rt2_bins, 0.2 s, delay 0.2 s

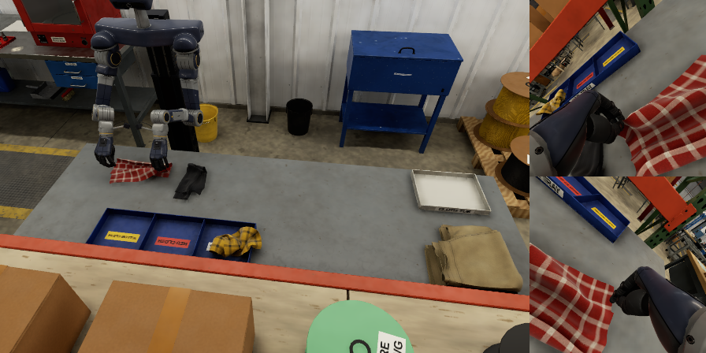R 537 -92 68, 1 0 -100, 100 1 1, 0, tips 13 56 119, 21 48 125, 2 51 125, -12 51 122, -27 53 110. L 534 138 67, 1 0 -100, -100 -2 -1, 0, tips 17 -46 121, 21 -58 126, 4 -54 124, -12 -50 121, -28 -52 109. Base. Camera 1684 790 1183, -71 -9 -70, -11 99 -2

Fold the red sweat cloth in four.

0 133 130 124 129 127 134 249 127 105 134 129 142 131 128 141 131 127 133 128 127 133 128 128 128 128 128 128 128 255 128 128 128 128 128 128 128 128 128 128 128 128 128 128 128 128 128 128
